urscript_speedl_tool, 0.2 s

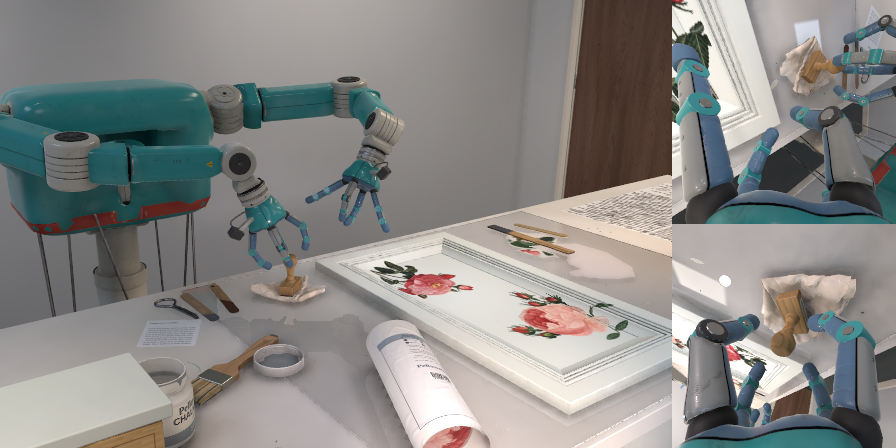R -98 480 1307, 42 91 8, -20 0 98, 68, tips 0 -41 123, 40 0 123, 0 40 123, -40 0 123. L 23 438 1416, -39 84 -39, -29 -51 -81, 22, tips 0 18 123, 93 0 112, 0 -18 123, -94 0 110. Camera 566, 0 30 95, 100 -1 0

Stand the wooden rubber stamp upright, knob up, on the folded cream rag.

speedl(in_tool([0.003, -0.002, -0.055, 0.00, 0.00, 0.00]), a=5) # right
rq_move(115) # right
set_thumb([0.000, 0.000, 0.000]) # right
set_index([0.000, 0.000, 0.000]) # right
set_middle([0.000, 0.000, 0.000]) # right
set_ring([0.000, 0.000, 0.000]) # right
speedl(in_tool([0.000, 0.000, 0.000, 0.00, 0.00, 0.00]), a=5) # left
rq_move(210) # left
set_thumb([0.000, 0.000, 0.000]) # left
set_index([0.000, 0.000, 0.000]) # left
set_middle([0.000, 0.000, 0.000]) # left
set_ring([0.000, 0.000, 0.000]) # left
